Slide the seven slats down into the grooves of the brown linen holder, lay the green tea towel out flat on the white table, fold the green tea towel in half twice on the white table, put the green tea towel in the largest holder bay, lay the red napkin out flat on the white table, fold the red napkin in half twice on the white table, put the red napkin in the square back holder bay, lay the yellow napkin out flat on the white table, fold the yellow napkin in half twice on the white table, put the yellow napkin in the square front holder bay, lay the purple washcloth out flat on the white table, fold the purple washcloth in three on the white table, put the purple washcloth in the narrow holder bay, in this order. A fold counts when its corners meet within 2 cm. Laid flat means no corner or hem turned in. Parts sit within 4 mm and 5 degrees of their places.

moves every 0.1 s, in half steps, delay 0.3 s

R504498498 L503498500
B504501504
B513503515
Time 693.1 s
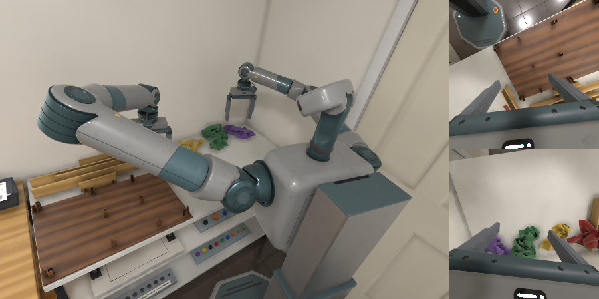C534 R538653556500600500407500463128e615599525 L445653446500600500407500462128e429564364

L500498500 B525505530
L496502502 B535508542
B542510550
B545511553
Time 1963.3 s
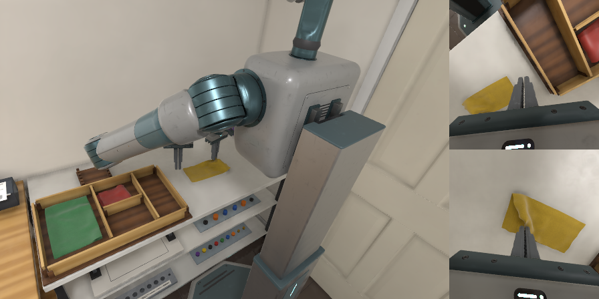C534 R510703527500600501437501423002e576587547 L467688479500600499402500479004e423617406

R507488470500456500500
R505490471502456501500
R503494472503458502500
R503498470505458504500e482492497
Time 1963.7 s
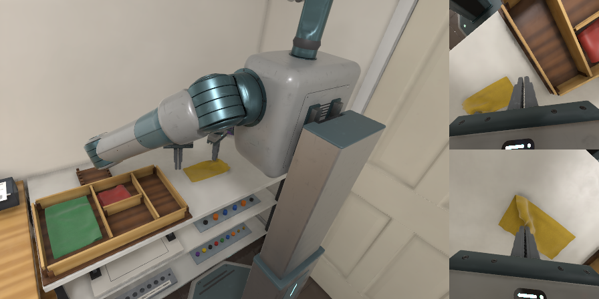C534 R511701523500600500455500411002e575584548 L467688479500600499402500479004e423617406

R503502470506458505500e482494497
R501504466506458505500
R503506467508458506500
R501506468508458506500
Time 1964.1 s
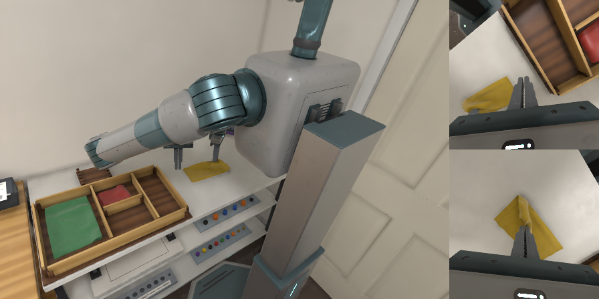C534 R511700519498600502479501402002e574583548 L467688479500600499402500479004e423617406

R503506470509458504500e496516495
R502508471511460506500e503528492
R503510472512460507500e503530492
R503514477514460508500e499526492
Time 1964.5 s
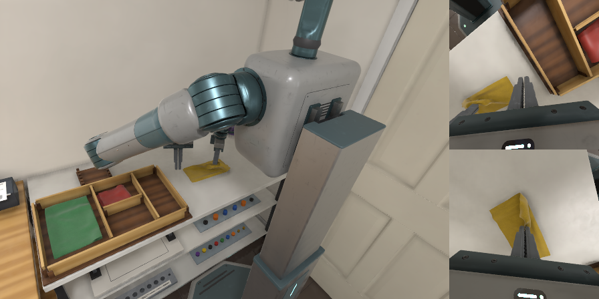C534 R511701514494600505504505400002e571583547 L467688479500600499402500479004e423617406

R503516477515460507500e503532490
R500516477517460508500e510540487
R501516478517462508500e507538488
R500518480517462508500e501532488
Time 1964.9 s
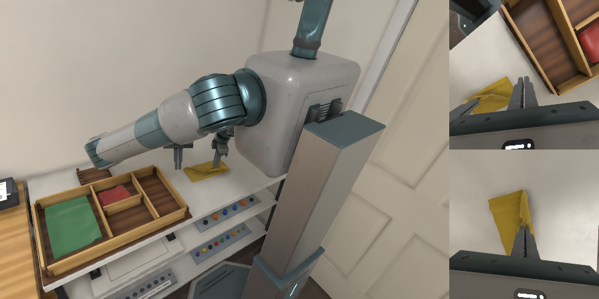C534 R512703509489599510527512404002e572587546 L467688479500600499402500479004e423617406

R501518483518462506500e504534488
R501518483521462506500e511540486
R499516484521462506504e511540486
R500514487519466505500e517540485
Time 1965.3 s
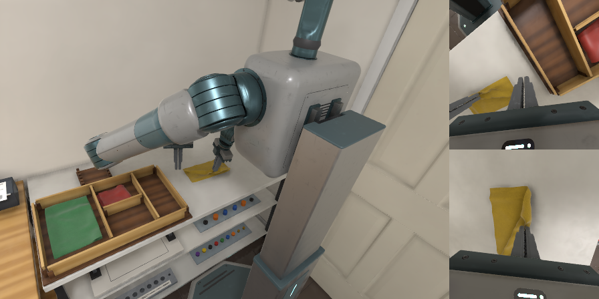C534 R511706506482597516547523415002e573593544 L467688479500600499402500479004e423617406

R500512490516472505508e521538486
R500508493510482503500e518528489
R502506494506490502508e510516493
hold
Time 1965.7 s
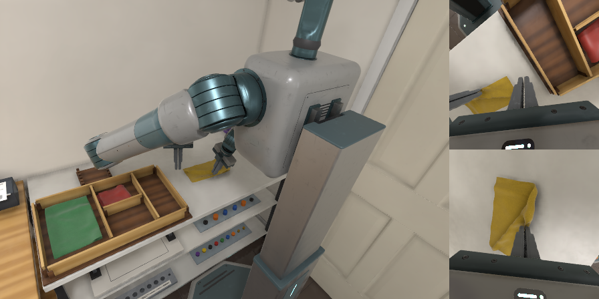C534 R511709503475594522563533430003e575599542 L467688479500600499402500479004e423617406

R501500498502498501506
R501496498
R504490498
R505482496
